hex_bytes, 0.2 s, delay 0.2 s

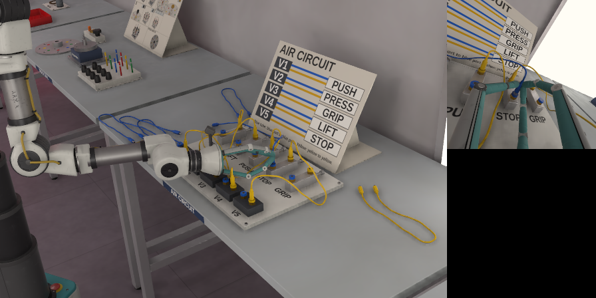R 74 830 1459, 97 13 21, 21 1 -98, 4, tips 0 -12 198, 7 3 198, 0 5 197. Base. Camera 902, -3 48 88, 100 7 0

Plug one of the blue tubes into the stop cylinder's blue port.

7F5808813800800800CB5800800800800800800800800800800800800
